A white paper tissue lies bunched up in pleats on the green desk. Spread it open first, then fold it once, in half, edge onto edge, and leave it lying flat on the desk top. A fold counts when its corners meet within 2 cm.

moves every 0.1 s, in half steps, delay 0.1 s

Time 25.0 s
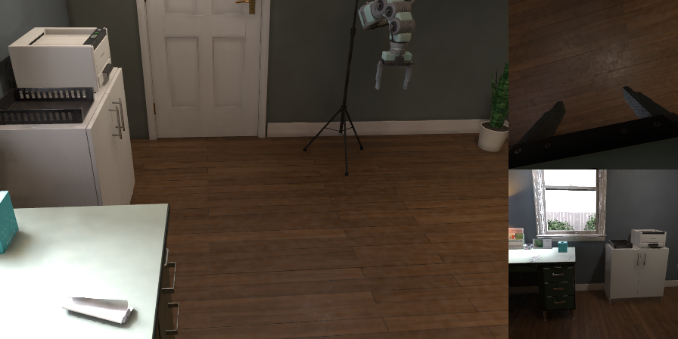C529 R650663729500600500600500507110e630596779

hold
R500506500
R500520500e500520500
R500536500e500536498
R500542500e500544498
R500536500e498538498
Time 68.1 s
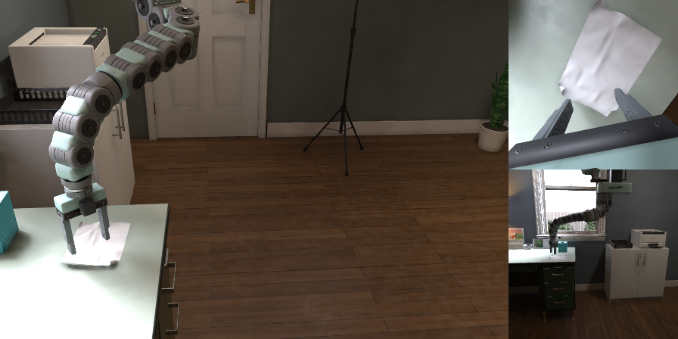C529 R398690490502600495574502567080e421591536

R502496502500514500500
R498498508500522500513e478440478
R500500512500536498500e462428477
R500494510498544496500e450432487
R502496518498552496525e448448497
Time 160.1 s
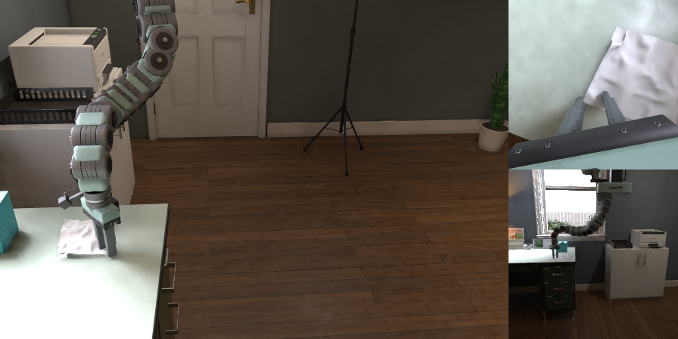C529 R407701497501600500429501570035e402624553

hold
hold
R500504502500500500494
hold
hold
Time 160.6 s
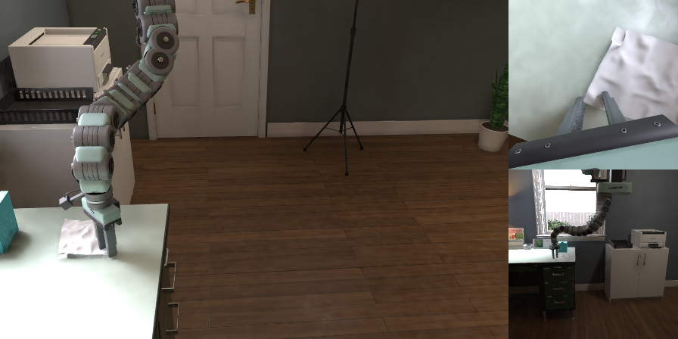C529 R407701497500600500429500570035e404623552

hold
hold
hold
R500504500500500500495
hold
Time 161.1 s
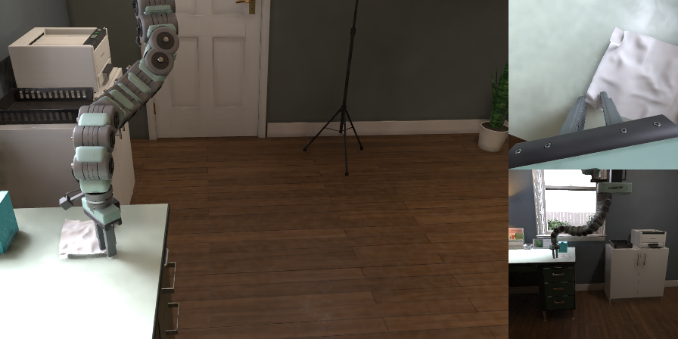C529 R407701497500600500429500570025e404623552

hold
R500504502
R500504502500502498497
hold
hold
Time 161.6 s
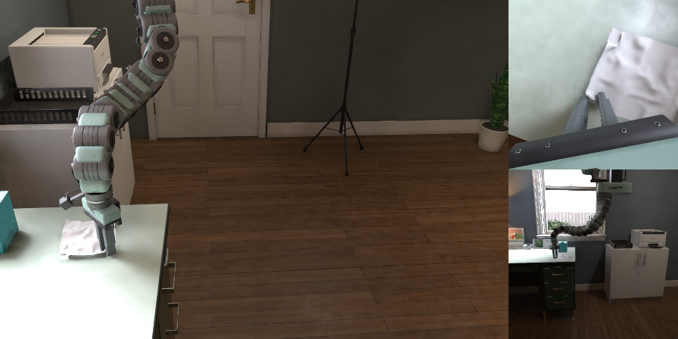C529 R407701497500600500429500571021e404623552

hold
hold
hold
R500504502500500500505
hold
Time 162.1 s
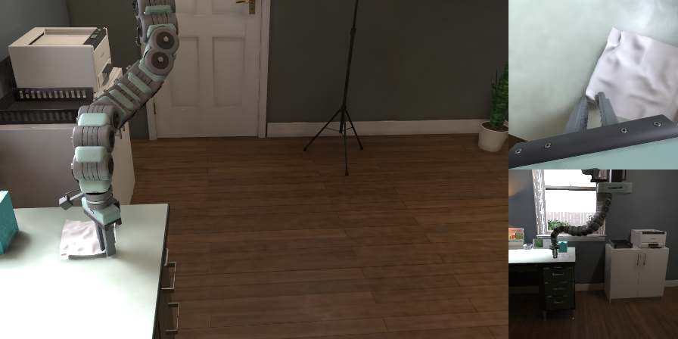C529 R407701497500600500429500571021e404623552

hold
hold
R498500502
R498494502
R496486502498506500500
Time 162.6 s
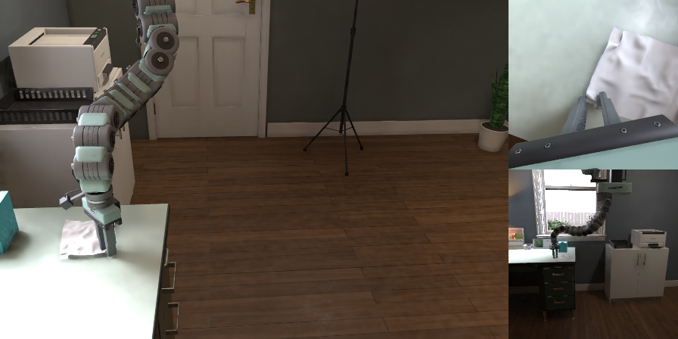C529 R407701498500600500429500571026e404623552

R492476506498512498500
R484468512498524498504
R476462516496536498500
R474462522494542496506
R474460522494542496500e449476535
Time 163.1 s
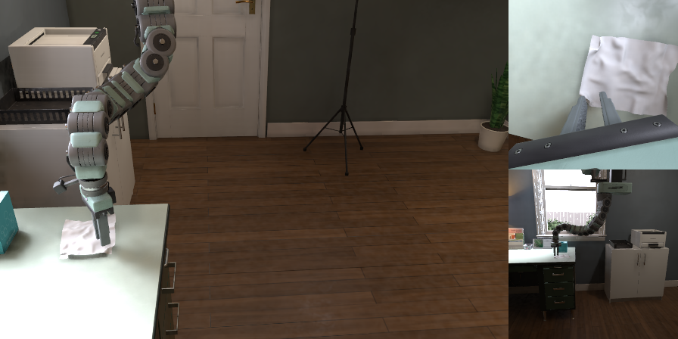C529 R404694500500600498442502581026e397621556

R478466518496536496507
R486476512498526496500
R490488508500516496500
R496494502
hold
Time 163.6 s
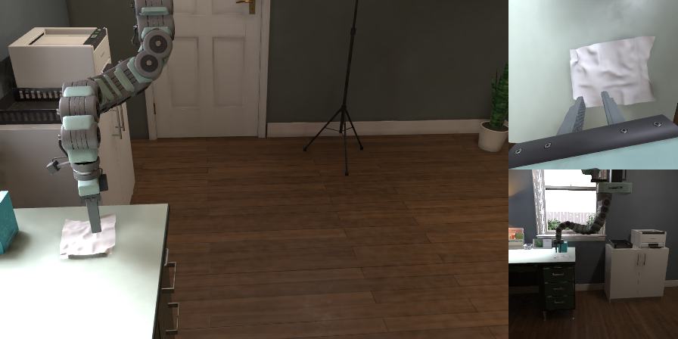C529 R399687505502600493467507594033e387618563

R502500500500500500500
hold
R500500500
hold
hold
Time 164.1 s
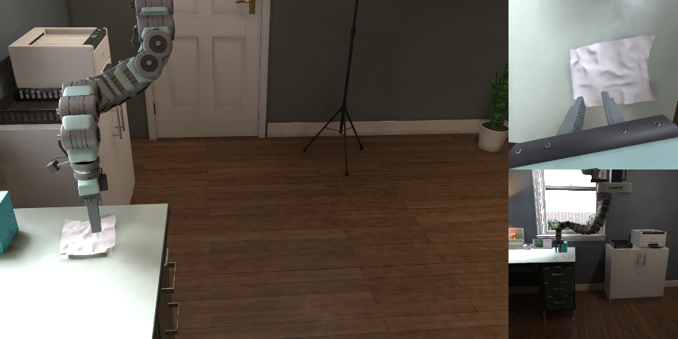C529 R399687504502600493467507594033e387617563

hold
R500498498
hold
hold
hold
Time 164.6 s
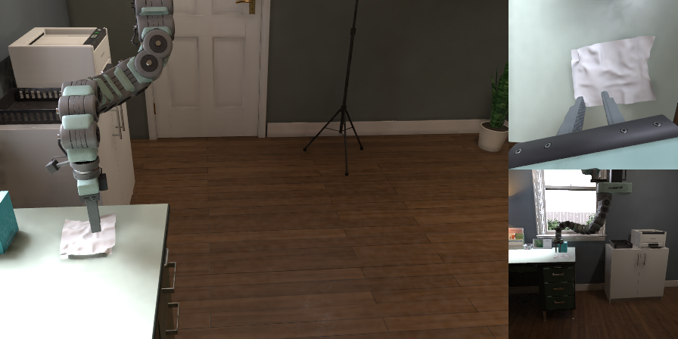C529 R399686504502600493467507594033e387617562

R486508516502504500513
R472514532504508502531
R461520547506510502500
R461522547506510500540
R459526547506510500540
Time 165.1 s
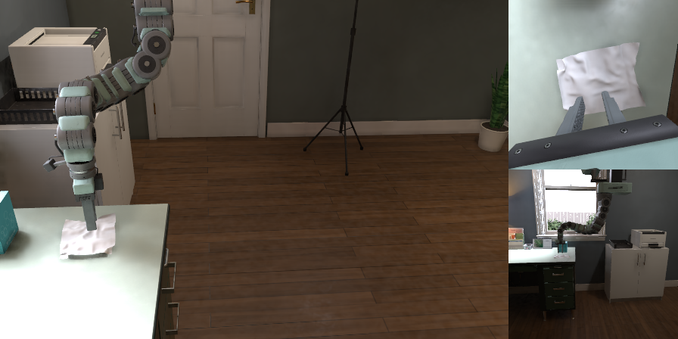C529 R393689511501600496473504596039e383618567

R463530545506510502535
R473532534
R482532520502502500500
R490530510
R496526504
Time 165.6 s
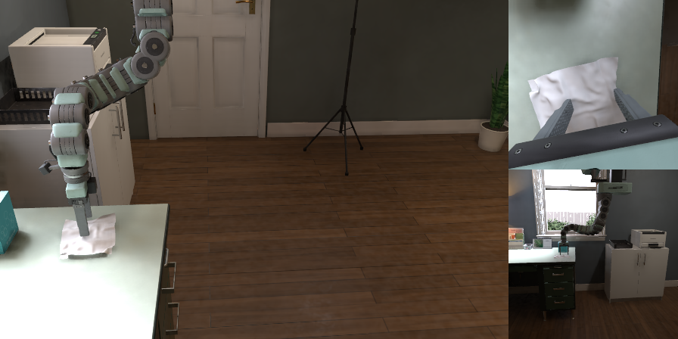C529 R386698520501600500478500598078e378622574

R500520502
R500514500
hold
R500504500500500500508
hold
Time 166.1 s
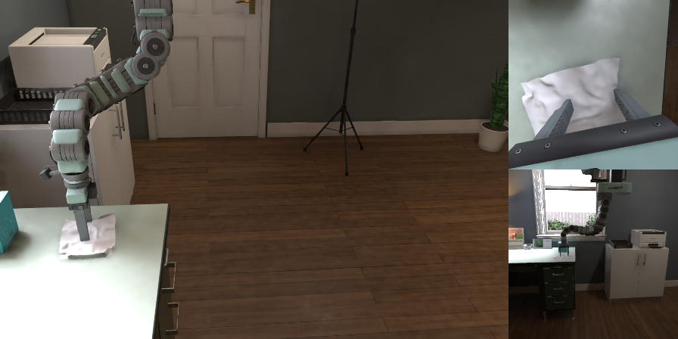C529 R385701520500600500478500598078e379625575

hold
hold
R500504502500500500508
hold
hold
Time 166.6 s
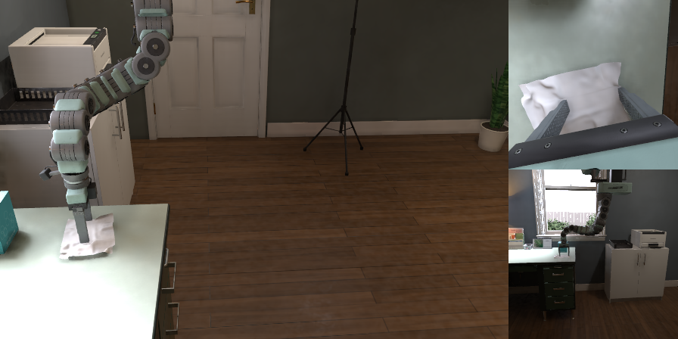C529 R385701520500600500478500598094e379625574

hold
hold
hold
hold
R500492502
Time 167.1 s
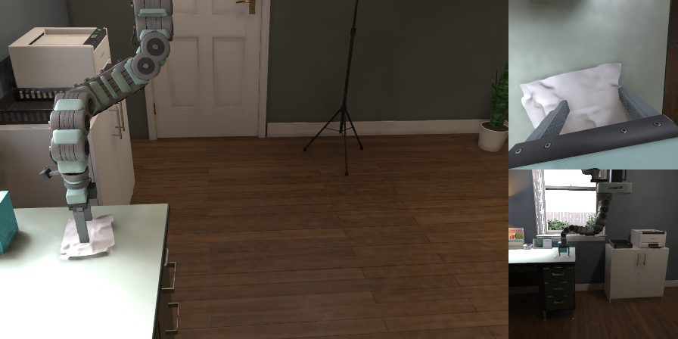C529 R385701520500600500478500598094e379625574

R500480502500502500500
R502464498498506500500
R506454494496510498500
R510442488494516496500
R510438482494522496500
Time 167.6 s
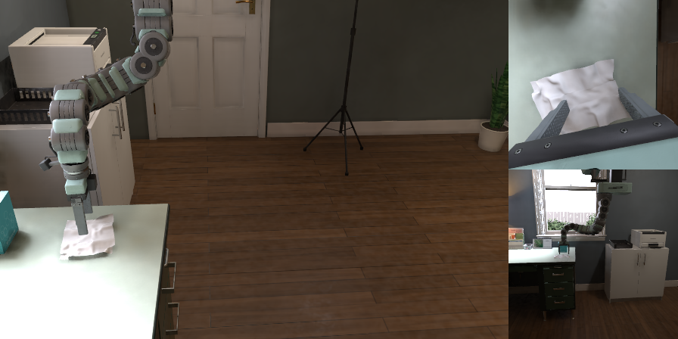C529 R386693520501600498483502599094e377621575

R510446482494518498500
R508464490496514498500
R504482498
hold
hold
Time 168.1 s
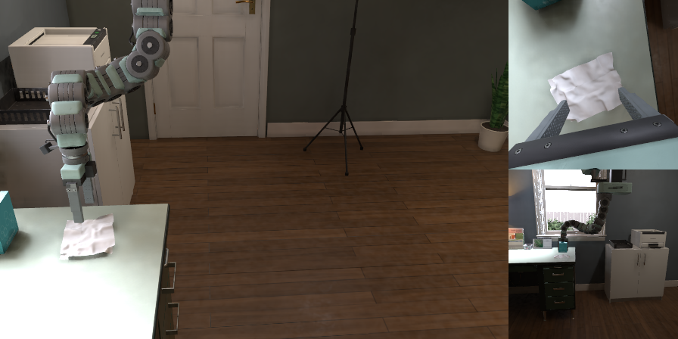C529 R388683517501600493495507600094e375616574

hold
hold
R500504500500520498505e498496502
R500510502502542498500
R498516506504558500500
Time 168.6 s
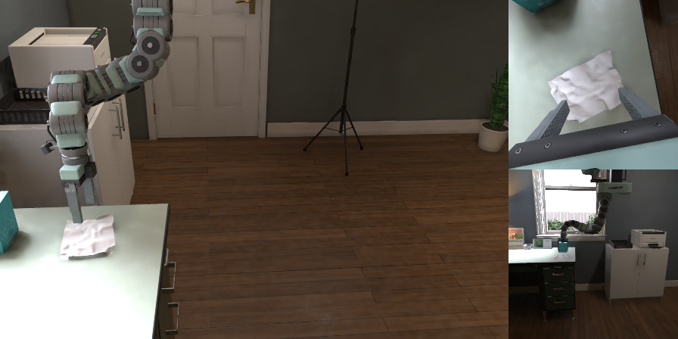C529 R388683517502600493505507600094e375616574

R496518508504566500508
R496518508504570498500
R498518508504572498503
R498518506504572498500
R498518506504570498503
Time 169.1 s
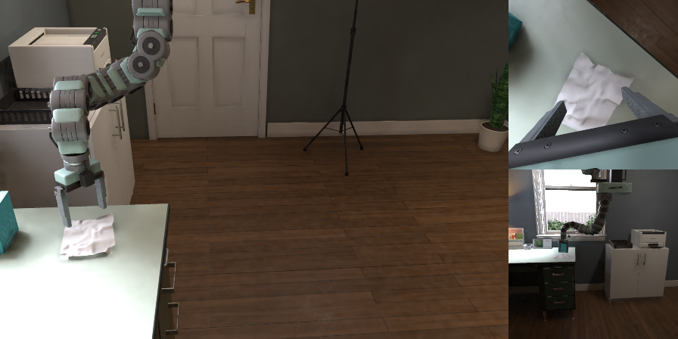C529 R388688519500600497562503578105e377619574

R496518506504570500500e504506500
R498518506502570500500e502502502
R500520506502560500500e504506500
R500522506502548498500
R502526504502528498500
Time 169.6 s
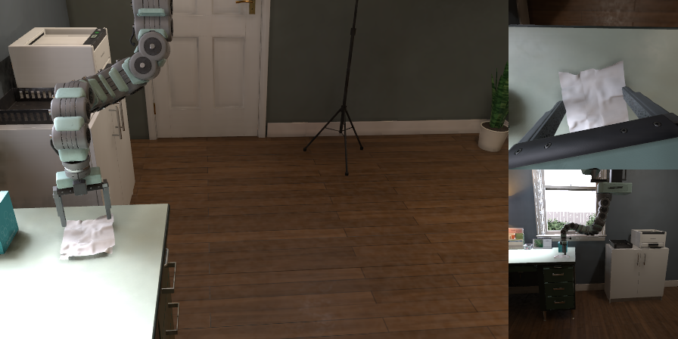C529 R387693520500600500595500530108e378622574

R498530502500512500500
R500528502
R500522504
R500516502
R500512502
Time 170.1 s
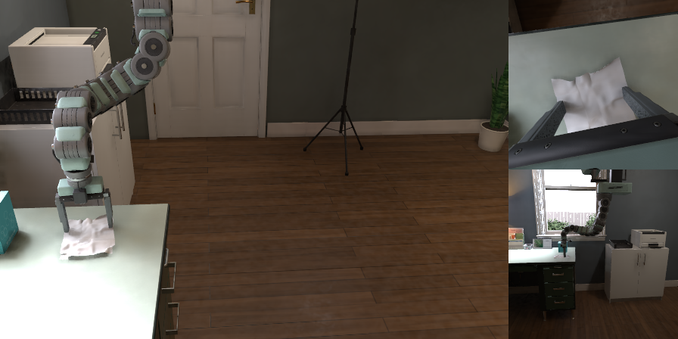C529 R387700521500600500598500521108e379626575

R500506502
hold
hold
hold
hold
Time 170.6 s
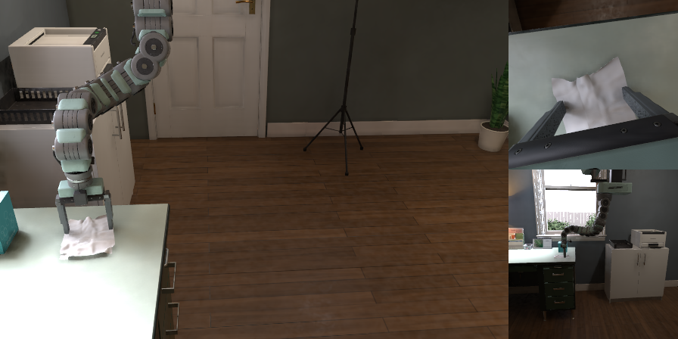C529 R387701521500600500598500521108e380626576

hold
R500502502
hold
hold
R500486500
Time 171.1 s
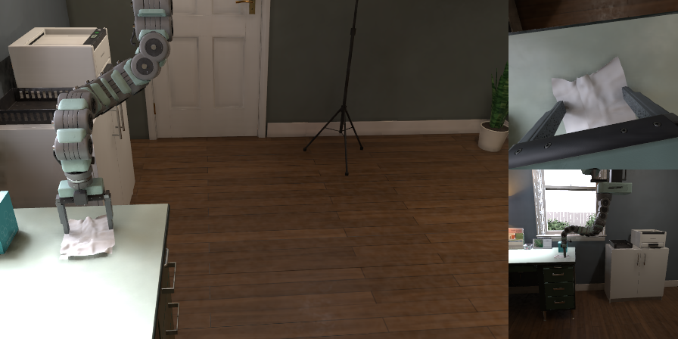C529 R387701521500600500598500521108e380626576

R500470498500496500496
R502462490500484500500
R504464482498468500485
R508470476496450502500
R508478472496436502473
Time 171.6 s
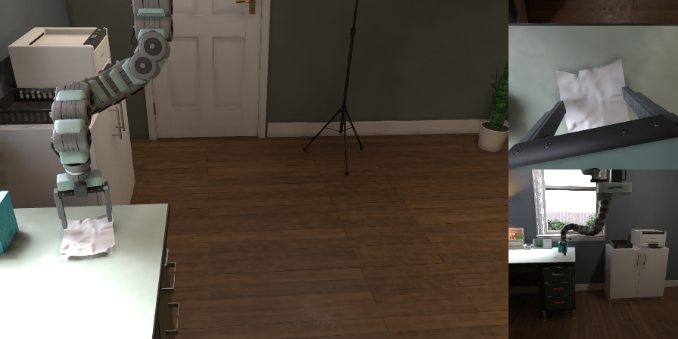C529 R388694519500600499593501537108e379623574

R510482470496428502500
R508484470496428504476
R508486474496428504500
R510486472494428502483
R510484470494428502500
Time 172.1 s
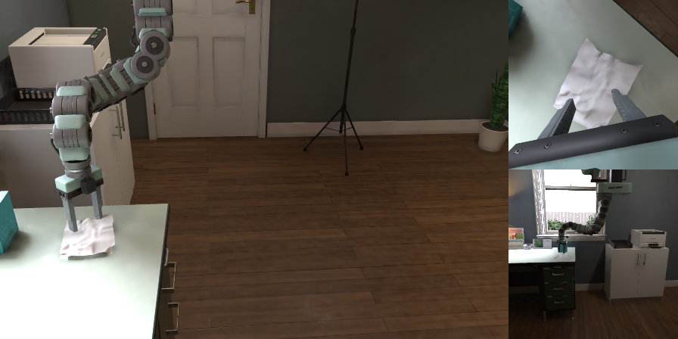C529 R390689511499600495552505585066e381619569

R510484470494428504487
R510484470494428504500
R508484472494432502494
R508486478496448502500
R506490486498464502500
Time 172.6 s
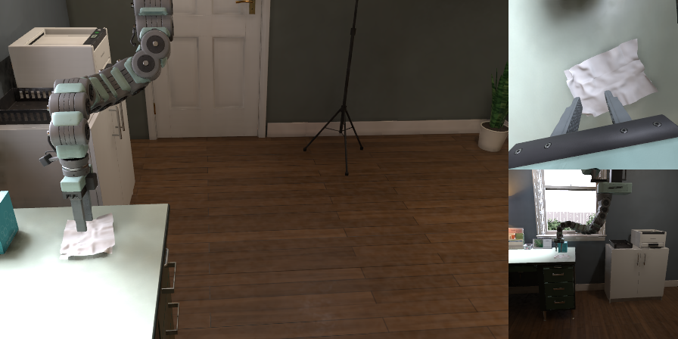C529 R392685504502600490491510599044e383617565

R504498494498480500500
R500500498
hold
hold
hold
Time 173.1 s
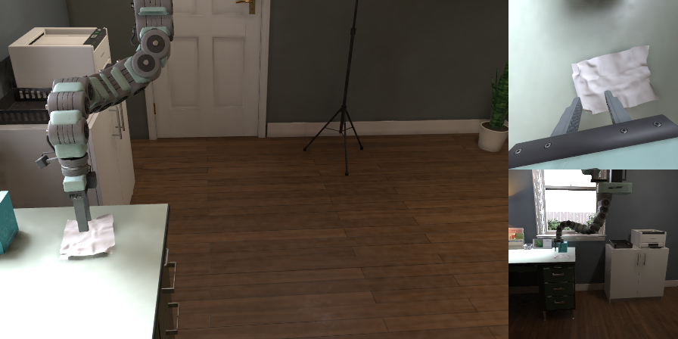C529 R393684503503599490479511597044e383617564

R500510490502502502496
R502520478502502502490
R506528468504500500500
R503532466504500502484
R505532464504502502500
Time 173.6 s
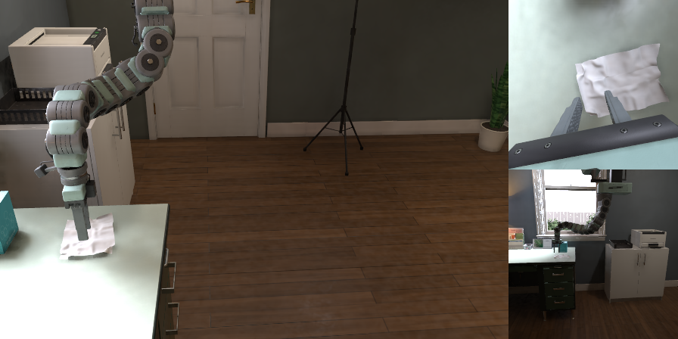C529 R393689498503600492479508597044e387618559

R505532466504502502487
R504532474
R504528482500500504500
R500528494
R500526500500500502500
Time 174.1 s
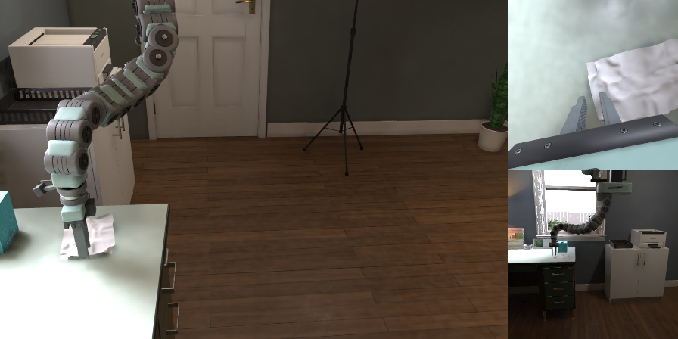C529 R394697491502600495480505598026e398619549

R500518498
R498510498e508498502
R500504500
R500502502
hold
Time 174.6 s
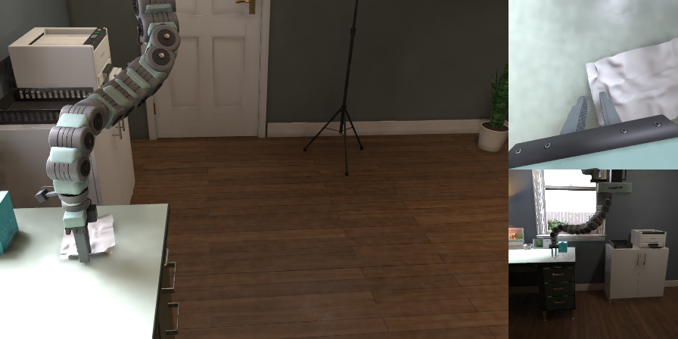C529 R394701491501600495480505598026e401619549

hold
hold
R500500500500500500487
hold
hold
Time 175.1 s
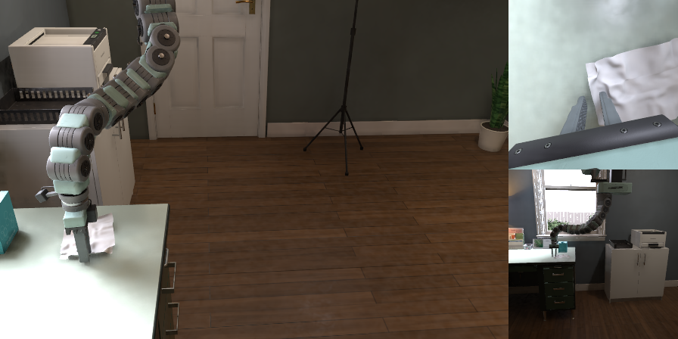C529 R394701491501600495480505598026e401620549

hold
hold
hold
R500500500500500500487
R500502500
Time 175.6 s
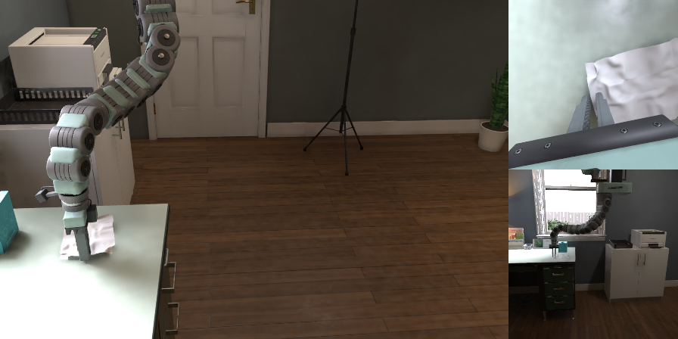C529 R394701491501600495480505598013e401620549

hold
hold
hold
hold
hold
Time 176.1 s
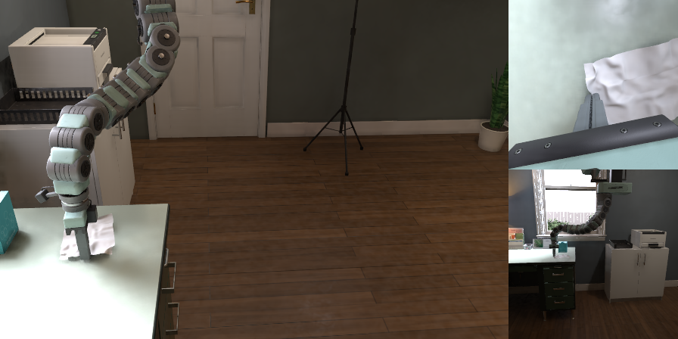C529 R394701491501600495480505598001e401620549

hold
R496482506494498498500
R494464514488498496500
R488454528484496496500
R496448530480496494500
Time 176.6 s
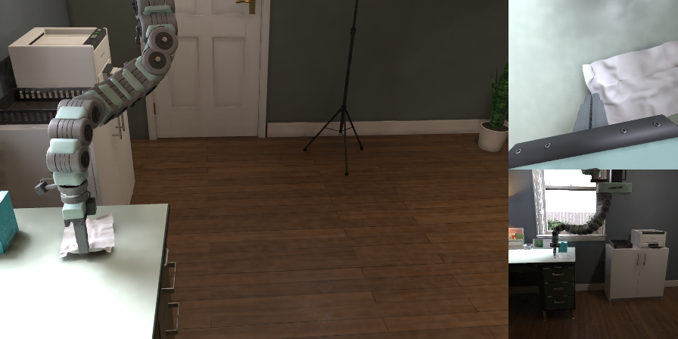C529 R393696493502599489479511597001e395620554

R495448538480496492500
R491454548480496492500e427506587
R487460550482496492500e437510589
R487470554484496492500e447510589
R487484554486496494500e459514587
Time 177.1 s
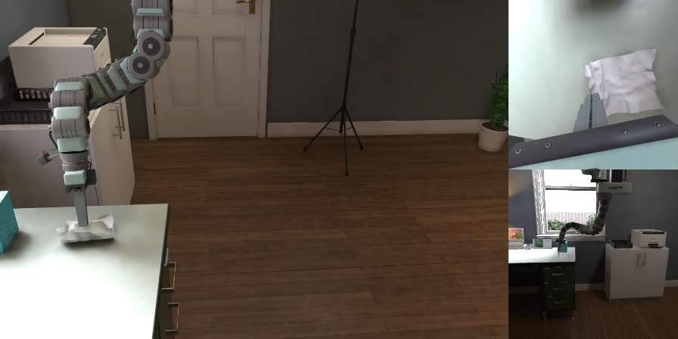C529 R391684505506596472476528593001e376620576

R487496554488496494500e471524582
R489500546490498494500e481522566
R492498528494498496500
R496500512
hold
